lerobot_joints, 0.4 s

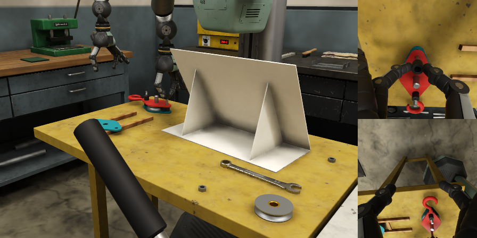R joints 110 55 -121 116 -72 3 -50, 461 -299 1002, 0 0 -100, -94 -33 0, 72, tips 0 -46 145, 23 103 129, 0 44 147, -23 102 129. L joints 95 4 -113 122 -68 -8 45, 314 -9 936, 0 0 -100, 94 33 0, 15, tips 0 17 145, 23 -90 139, 0 -16 147, -23 -86 140. Torso joints 827. Base. Camera 864 1139 1263, -44 -84 -32, -89 46 0
{"right_j1.pos": 109.8, "right_j2.pos": 54.8, "right_j3.pos": -121.4, "right_j4.pos": 116.4, "right_j5.pos": -71.5, "right_j6.pos": 3.3, "right_j7.pos": -50.3, "right_grip.pos": 57, "right_thumb_x.pos": 0.0, "right_thumb_y.pos": -45.8, "right_thumb_z.pos": 145.0, "right_index_x.pos": 23.0, "right_index_y.pos": 102.7, "right_index_z.pos": 129.2, "right_middle_x.pos": 0.0, "right_middle_y.pos": 43.9, "right_middle_z.pos": 146.6, "right_ring_x.pos": -23.0, "right_ring_y.pos": 102.3, "right_ring_z.pos": 129.4, "left_j1.pos": 94.5, "left_j2.pos": 3.6, "left_j3.pos": -113.4, "left_j4.pos": 122.0, "left_j5.pos": -67.9, "left_j6.pos": -8.2, "left_j7.pos": 45.3, "left_grip.pos": 12, "left_thumb_x.pos": 0.0, "left_thumb_y.pos": 17.5, "left_thumb_z.pos": 145.3, "left_index_x.pos": 23.0, "left_index_y.pos": -89.9, "left_index_z.pos": 139.3, "left_middle_x.pos": 0.0, "left_middle_y.pos": -15.5, "left_middle_z.pos": 147.0, "left_ring_x.pos": -23.0, "left_ring_y.pos": -86.3, "left_ring_z.pos": 140.4, "t1.pos": 826.7, "forward.pos": 0.0, "left.pos": 0.0, "turn_left.pos": 0.0}

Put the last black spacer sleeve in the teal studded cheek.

{"right_j1.pos": 109.8, "right_j2.pos": 54.8, "right_j3.pos": -121.4, "right_j4.pos": 116.4, "right_j5.pos": -71.5, "right_j6.pos": 3.3, "right_j7.pos": -50.3, "right_grip.pos": 57, "right_thumb_x.pos": 0.0, "right_thumb_y.pos": -45.9, "right_thumb_z.pos": 144.9, "right_index_x.pos": 23.0, "right_index_y.pos": 102.3, "right_index_z.pos": 129.3, "right_middle_x.pos": 0.0, "right_middle_y.pos": 44.0, "right_middle_z.pos": 146.6, "right_ring_x.pos": -23.0, "right_ring_y.pos": 102.6, "right_ring_z.pos": 129.6, "left_j1.pos": 94.1, "left_j2.pos": 3.4, "left_j3.pos": -113.8, "left_j4.pos": 121.5, "left_j5.pos": -67.7, "left_j6.pos": -8.6, "left_j7.pos": 45.0, "left_grip.pos": 0, "left_thumb_x.pos": 0.0, "left_thumb_y.pos": 12.9, "left_thumb_z.pos": 144.0, "left_index_x.pos": 23.0, "left_index_y.pos": -93.7, "left_index_z.pos": 136.5, "left_middle_x.pos": 0.0, "left_middle_y.pos": -7.3, "left_middle_z.pos": 143.7, "left_ring_x.pos": -23.0, "left_ring_y.pos": -87.1, "left_ring_z.pos": 140.5, "t1.pos": 826.7, "forward.pos": 0.0, "left.pos": 0.0, "turn_left.pos": 0.0}
